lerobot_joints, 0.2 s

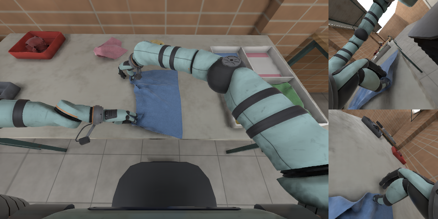R joints 99 11 -83 50 115 -40 -10, 596 188 16, 5 13 -99, 33 93 14, 27, tips 13 19 105, 18 59 105, 3 59 105. L joints 87 89 -107 139 25 6 37, 354 128 22, 9 -40 -91, -20 89 -41, 0, tips 12 -36 102, 18 -44 104, 4 -45 104. Torso joints 155. Base. Head 0 49. Camera 193 2 446, 46 0 -89, 0 -100 0
{"right_j1.pos": 99.3, "right_j2.pos": 10.5, "right_j3.pos": -82.9, "right_j4.pos": 49.6, "right_j5.pos": 115.0, "right_j6.pos": -40.4, "right_j7.pos": -9.5, "right_grip.pos": 34, "right_thumb_x.pos": 13.0, "right_thumb_y.pos": 19.3, "right_thumb_z.pos": 104.8, "right_index_x.pos": 17.9, "right_index_y.pos": 59.1, "right_index_z.pos": 105.3, "right_middle_x.pos": 3.4, "right_middle_y.pos": 59.1, "right_middle_z.pos": 105.0, "left_j1.pos": 87.4, "left_j2.pos": 88.8, "left_j3.pos": -106.9, "left_j4.pos": 138.5, "left_j5.pos": 25.2, "left_j6.pos": 5.6, "left_j7.pos": 36.6, "left_grip.pos": 0, "left_thumb_x.pos": 11.6, "left_thumb_y.pos": -36.4, "left_thumb_z.pos": 102.5, "left_index_x.pos": 18.3, "left_index_y.pos": -44.0, "left_index_z.pos": 104.2, "left_middle_x.pos": 3.8, "left_middle_y.pos": -45.2, "left_middle_z.pos": 104.3, "t1.pos": 155.4, "forward.pos": 0.0, "left.pos": 0.0, "turn_left.pos": 0.0, "pan.pos": 0.0, "tilt.pos": 48.7}

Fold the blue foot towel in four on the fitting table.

{"right_j1.pos": 99.1, "right_j2.pos": 10.4, "right_j3.pos": -82.8, "right_j4.pos": 49.3, "right_j5.pos": 115.0, "right_j6.pos": -40.3, "right_j7.pos": -9.8, "right_grip.pos": 34, "right_thumb_x.pos": 12.2, "right_thumb_y.pos": 18.8, "right_thumb_z.pos": 105.1, "right_index_x.pos": 17.9, "right_index_y.pos": 59.1, "right_index_z.pos": 105.2, "right_middle_x.pos": 3.5, "right_middle_y.pos": 59.1, "right_middle_z.pos": 105.0, "left_j1.pos": 89.3, "left_j2.pos": 89.3, "left_j3.pos": -108.7, "left_j4.pos": 138.4, "left_j5.pos": 24.6, "left_j6.pos": 6.6, "left_j7.pos": 37.0, "left_grip.pos": 0, "left_thumb_x.pos": 13.1, "left_thumb_y.pos": -33.9, "left_thumb_z.pos": 103.0, "left_index_x.pos": 17.3, "left_index_y.pos": -47.0, "left_index_z.pos": 104.2, "left_middle_x.pos": 3.7, "left_middle_y.pos": -48.7, "left_middle_z.pos": 104.8, "t1.pos": 155.3, "forward.pos": -0.2, "left.pos": 0.2, "turn_left.pos": 0.0, "pan.pos": 0.0, "tilt.pos": 48.7}
